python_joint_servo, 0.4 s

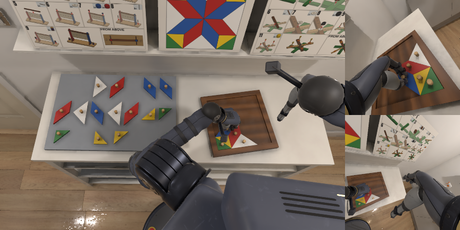R joints 116 6 -84 104 -99 98 -83, 433 86 465, 0 0 -100, 100 0 0, 96, tips 15 -12 123, 21 106 124, 4 106 125, -13 107 122, -28 104 102. L joints -2 21 -8 109 33 -68 -21, 457 199 38, 0 0 -100, -83 56 0, 6, tips 15 -36 125, 24 -55 125, 6 -59 126, -10 -41 62, -21 -40 56. Torso joints 833. Base. Camera -24 141 1057, 33 25 -91, 65 -76 3
right.servo_j([2.026, 0.096, -1.459, 1.812, -1.734, 1.705, -1.447])
right.gripper.move(0.096)
right.move_thumb(0.015, -0.012, 0.123)
right.move_index(0.021, 0.106, 0.124)
right.move_middle(0.004, 0.106, 0.125)
right.move_ring(-0.013, 0.107, 0.122)
right.move_little(-0.028, 0.104, 0.102)
left.servo_j([-0.034, 0.360, -0.148, 1.897, 0.575, -1.181, -0.358])
left.gripper.move(0.006)
left.move_thumb(0.015, -0.036, 0.125)
left.move_index(0.024, -0.055, 0.125)
left.move_middle(0.006, -0.059, 0.126)
left.move_ring(-0.010, -0.041, 0.062)
left.move_little(-0.021, -0.040, 0.056)
torso.move(0.833)
base.move(0.000, 0.000, 0.000)

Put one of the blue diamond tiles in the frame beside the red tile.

right.servo_j([2.026, 0.097, -1.459, 1.813, -1.734, 1.705, -1.446])
left.servo_j([-0.036, 0.361, -0.149, 1.897, 0.574, -1.180, -0.358])
left.gripper.move(0.013)
left.move_thumb(0.015, -0.032, 0.125)
left.move_index(0.024, -0.060, 0.125)
left.move_middle(0.006, -0.062, 0.127)
left.move_little(-0.021, -0.040, 0.057)
